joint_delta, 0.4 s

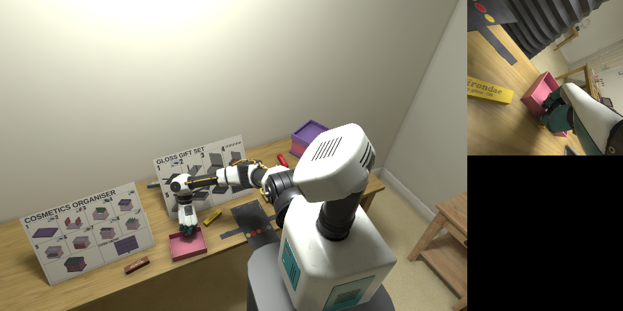R joints -3 52 71 94 -82 -127, 298 -479 813, 26 5 -97, -16 99 0, 0, tips 16 40 123, 21 53 124, 2 52 124, -10 40 67, -22 39 59. Torso joints 451. Base. Camera 270 294 1981, -17 -70 -69, -97 25 -2

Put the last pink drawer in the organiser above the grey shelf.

R515498477512479489500t498504499i499495499m502497498r500500500l500500500 B500500500
